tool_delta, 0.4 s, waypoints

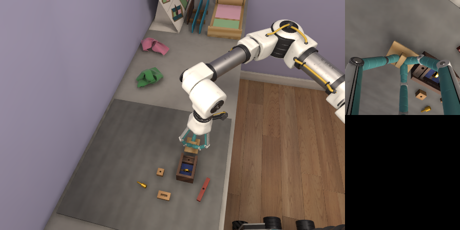R 50 782 442, -11 99 7, -24 4 -97, 7, tips 0 -13 199, 5 7 198, -5 6 197. Camera 846, -3 80 60, 100 3 0

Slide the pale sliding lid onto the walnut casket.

R498502501500500500493t500512496i492492496m508492496
